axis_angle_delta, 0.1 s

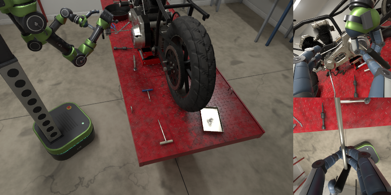R 600 -119 1066, 13 23 -97, -48 -84 -26, 0, tips 0 -3 144, 12 2 146, -12 2 146. L 582 -41 1153, 87 -50 0, -35 -61 -71, 106, tips 0 62 145, 12 -60 147, -12 -61 147. Base. Camera -165 -1317 1906, 47 46 -76, 72 -70 2

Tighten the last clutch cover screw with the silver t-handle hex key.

right position: 0.0 0.0 0.0; thumb: 0.0 1.0 -0.5; index: 0.0 -0.8 -0.4; middle: 0.0 -0.9 -0.4
left position: -1.1 1.2 -0.2; rotation: -0.94 0.09 -0.34 0.1; gripper: 10.5; thumb: 0.0 0.0 0.0; index: 0.0 0.0 0.0; middle: 0.0 0.0 0.0
base: 0.0 0.0 0.0
